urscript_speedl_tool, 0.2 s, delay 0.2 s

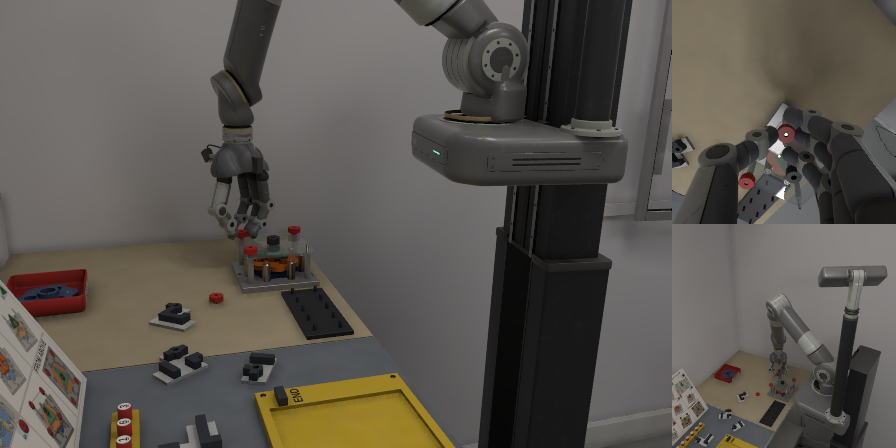R -191 372 1260, 0 100 0, 65 0 76, 20, tips 0 -19 175, 30 8 175, 0 23 179, -30 9 175. Base. Camera 467, 0 28 96, 100 -2 0

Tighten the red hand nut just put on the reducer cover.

speedl(in_tool([0.004, 0.002, 0.002, 0.01, 0.01, 2.15]), a=5)
rq_move(250)
set_thumb([0.000, 0.000, 0.000])
set_index([0.000, 0.000, 0.000])
set_middle([0.000, -0.005, -0.001])
set_ring([0.000, 0.000, 0.000])
set_base([0.000, 0.000, 0.00])
